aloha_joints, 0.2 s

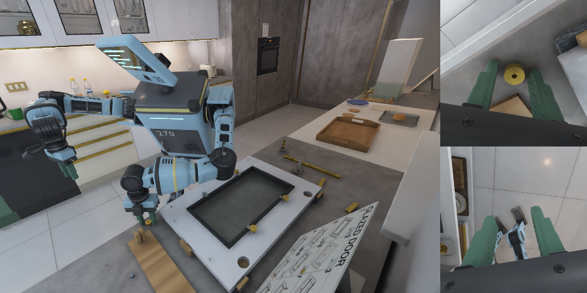R joints 148 57 -115 111 -76 84 -115, 473 -301 163, 0 0 -100, -26 -97 0, 40. L joints 101 15 -79 86 -108 94 78, 523 35 14, 0 0 -100, -17 98 0, 36. Torso joints 379. Base. Camera 978 446 610, -86 -21 -47, -21 98 -5
[1.754, 0.261, -1.387, 1.495, -1.892, 1.643, 1.368, 0.33, 2.581, 0.996, -2.016, 1.941, -1.328, 1.464, -2.009, 0.37, 0.379, 0.000, 0.000, 0.000]

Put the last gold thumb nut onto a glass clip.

[1.756, 0.261, -1.386, 1.496, -1.891, 1.644, 1.369, 0.27, 2.580, 0.996, -2.016, 1.941, -1.328, 1.464, -2.009, 0.37, 0.379, 0.000, 0.000, 0.000]
